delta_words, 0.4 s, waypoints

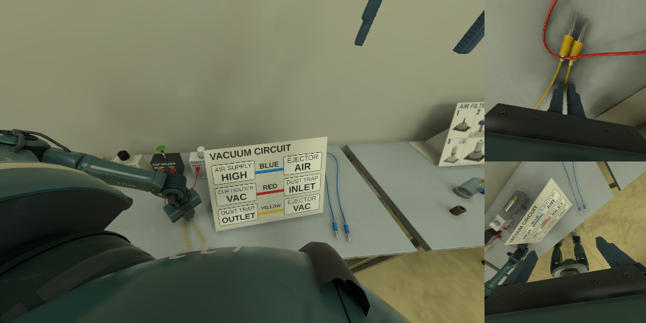R 234 41 278, 0 100 0, 92 0 -40, 110. L -204 589 280, -5 100 3, 71 1 71, 9. Base. Head 24 46. Camera 603, 0 72 70, 100 0 0

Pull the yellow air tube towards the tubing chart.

R right 0 L right 0 tipaway 0 close 9 B500500500 E500499
